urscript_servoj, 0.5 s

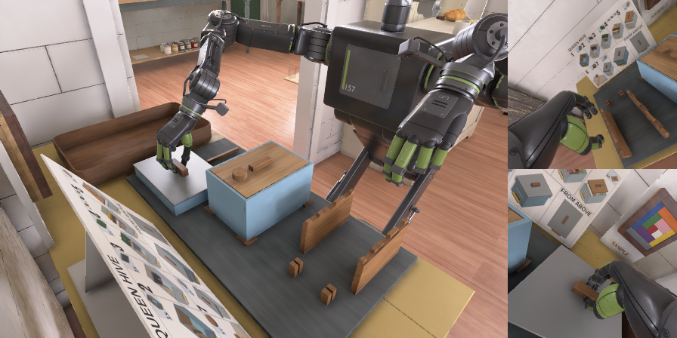R joints 104 44 -115 95 61 -51 66, 597 -217 68, 5 -1 -100, 100 0 5, 15, tips 15 31 124, 24 61 126, 6 61 125, -10 40 63, -21 39 57. L joints 122 72 -96 123 83 -82 52, 427 283 238, 0 0 -100, -100 0 0, 39, tips 15 -20 124, 24 -74 125, 6 -73 126, -10 -41 66, -21 -39 59. Torso joints 330. Base. Camera 909 446 549, -54 -62 -57, -75 66 0
servoj([1.8101, 0.7681, -2.0090, 1.6583, 1.0622, -0.8945, 1.1494]) # right
rq_move(216) # right
set_thumb([0.015, 0.031, 0.124]) # right
set_index([0.024, 0.061, 0.126]) # right
set_middle([0.006, 0.061, 0.125]) # right
set_ring([-0.010, 0.040, 0.063]) # right
set_little([-0.021, 0.039, 0.057]) # right
servoj([2.1351, 1.2527, -1.6669, 2.1542, 1.4494, -1.4384, 0.9098]) # left
rq_move(152) # left
set_thumb([0.015, -0.020, 0.124]) # left
set_index([0.024, -0.074, 0.125]) # left
set_middle([0.006, -0.073, 0.126]) # left
set_ring([-0.010, -0.041, 0.066]) # left
set_little([-0.021, -0.039, 0.059]) # left
set_torso([0.330])
set_base([0.000, 0.000, 0.0000])

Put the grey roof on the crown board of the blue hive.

servoj([1.8867, 0.7808, -1.9819, 1.6628, 1.1635, -0.9342, 1.0621]) # right
rq_move(254) # right
set_thumb([0.017, 0.050, 0.118]) # right
set_index([0.022, 0.050, 0.122]) # right
set_middle([0.006, 0.053, 0.122]) # right
set_ring([-0.010, 0.040, 0.058]) # right
set_little([-0.021, 0.040, 0.053]) # right
servoj([2.1344, 1.2551, -1.6675, 2.1573, 1.4479, -1.4373, 0.9108]) # left
rq_move(153) # left
set_torso([0.331])
set_base([0.000, 0.000, 0.0001])
